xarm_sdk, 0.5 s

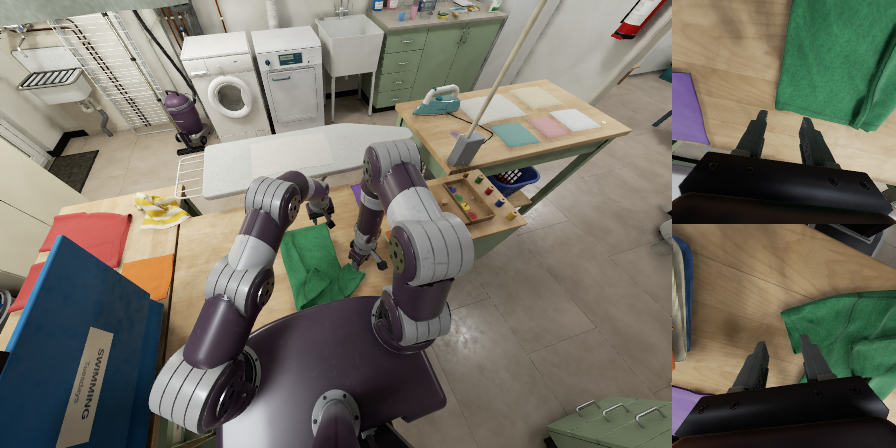R 313 -210 867, 0 0 -100, -49 87 0, 46. L 523 -119 897, 19 -7 -98, 0 100 -7, 46. Base. Camera 11 -22 1642, 53 -16 -83, -29 -96 0
right.set_servo_cartesian([313.1, -209.8, 867.2, 180.0, 0.1, -150.3])
right.set_gripper_position(412)
left.set_servo_cartesian([523.4, -119.0, 897.1, -176.0, 10.8, -179.5])
left.set_gripper_position(414)
base.move(0.0, 0.0, 0.0)

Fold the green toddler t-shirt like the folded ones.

right.set_servo_cartesian([301.5, -204.1, 851.7, 179.8, 0.0, -146.4])
left.set_servo_cartesian([532.2, -129.0, 866.1, -178.2, 8.0, -179.8])
base.move(0.1, 0.0, 0.0)
